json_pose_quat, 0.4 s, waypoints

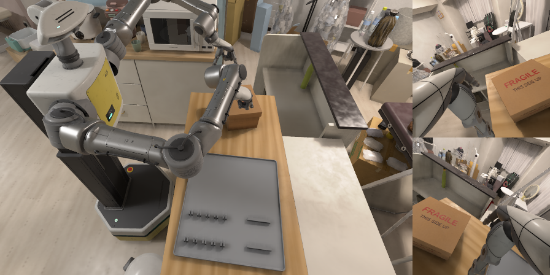R 662 47 225, -3 17 -98, 100 10 -1, 73, tips 9 -10 133, 16 111 135, 7 47 80, -11 44 71. L 612 357 223, 3 -18 -98, -98 -21 1, 74, tips 9 10 133, 16 -112 134, 7 -47 80, -11 -43 71. Base. Camera 538 -669 900, -2 62 -78, 100 2 0
{"right": {"position": [0.662, 0.047, 0.225], "rotation": [0.067, -0.670, -0.737, -0.055], "gripper": 0.073, "thumb": [0.009, -0.010, 0.133], "index": [0.016, 0.111, 0.135], "middle": [0.007, 0.047, 0.080], "ring": [-0.011, 0.044, 0.071]}, "left": {"position": [0.612, 0.357, 0.223], "rotation": [0.060, 0.775, -0.626, 0.067], "gripper": 0.074, "thumb": [0.009, 0.010, 0.133], "index": [0.016, -0.112, 0.134], "middle": [0.007, -0.047, 0.080], "ring": [-0.011, -0.043, 0.071]}, "base": [0.000, 0.000, 0.000]}

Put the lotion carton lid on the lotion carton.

{"right": {"position": [0.661, 0.046, 0.225], "rotation": [0.068, -0.670, -0.737, -0.054], "thumb": [0.008, -0.010, 0.133], "index": [0.016, 0.112, 0.135], "ring": [-0.011, 0.043, 0.071]}, "left": {"position": [0.612, 0.355, 0.223], "gripper": 0.073, "index": [0.017, -0.112, 0.135]}}
